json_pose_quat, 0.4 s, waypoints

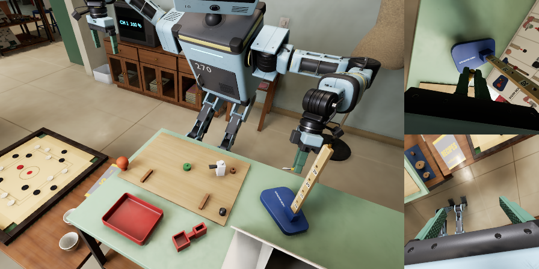R 436 -345 313, 0 0 -100, 0 -100 0, 110. L 445 533 140, 37 9 -92, 86 34 38, 12. Base. Camera 1004 532 638, -65 -42 -63, -57 82 4
{"right": {"position": [0.436, -0.345, 0.313], "rotation": [0.000, -1.000, 0.001, 0.000], "gripper": 0.110}, "left": {"position": [0.445, 0.533, 0.140], "rotation": [0.130, 0.554, 0.809, 0.147], "gripper": 0.012}, "base": [0.000, 0.000, 0.000]}

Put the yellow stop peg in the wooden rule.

{"right": {"position": [0.436, -0.345, 0.314], "rotation": [0.000, -1.000, 0.000, 0.000]}, "left": {"position": [0.477, 0.609, 0.151], "rotation": [0.192, 0.385, 0.882, 0.195], "gripper": 0.000}}
